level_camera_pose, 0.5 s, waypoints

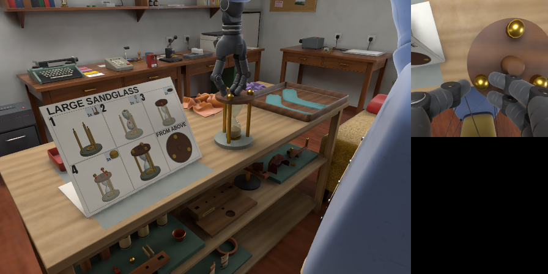R 82 265 916, 0 100 0, 84 0 54, 25, tips 0 -25 176, 15 22 178, -15 23 178. Base. Camera 493, 0 44 90, 100 1 0
R521566479500600500584500554025t500500500i500500500m500500500 B500500500

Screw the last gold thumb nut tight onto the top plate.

R521566479500600500501500600024t500501500
